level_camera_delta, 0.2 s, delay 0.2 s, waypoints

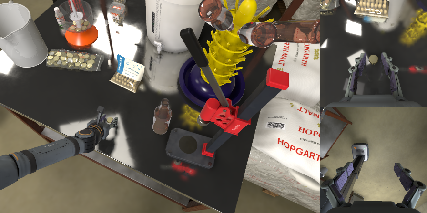R 246 342 -544, 0 100 0, 35 0 -94, 106. L -160 872 385, 18 71 68, 97 0 -26, 45. Camera 896, 7 88 46, 100 -7 0

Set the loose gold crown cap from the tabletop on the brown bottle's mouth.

R500500499500500500501 L500507500
